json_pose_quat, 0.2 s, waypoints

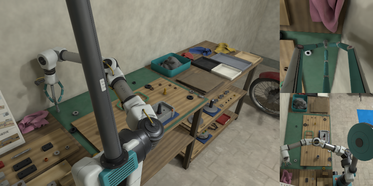R 784 -149 81, 5 1 -100, 88 -47 4, 23, tips 0 -18 199, 15 9 200, -15 9 200. Base. Camera -295 269 872, 56 -61 -56, -72 -70 3
{"arm": {"position": [0.784, -0.149, 0.081], "rotation": [0.010, 0.856, 0.517, 0.022], "gripper": 0.023, "thumb": [0.000, -0.018, 0.199], "index": [0.015, 0.009, 0.200], "middle": [-0.015, 0.009, 0.200]}, "base": [0.000, 0.000, 0.000]}

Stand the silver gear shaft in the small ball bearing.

{"arm": {"position": [0.783, -0.149, 0.077], "middle": [-0.016, 0.009, 0.200]}}
